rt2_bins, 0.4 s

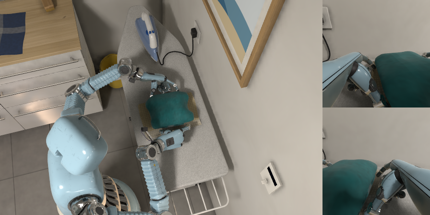R 498 152 913, 1 64 -76, 100 -2 0, 71, tips 16 24 126, 16 155 127, 7 69 81, -9 63 71, -21 61 63. L 501 337 914, -1 -64 -77, -100 1 0, 73, tips 17 -22 126, 16 -155 127, 7 -69 81, -9 -63 71, -21 -61 63. Camera 289 -427 2337, 11 44 -89, 97 -26 -1

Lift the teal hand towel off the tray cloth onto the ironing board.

0 128 128 148 128 128 128 84 128 128 128 129 129 129 128 128 128 128 128 128 128 128 128 128 128 148 128 128 128 82 128 128 128 128 128 128 128 128 128 128 128 128 128 128 128
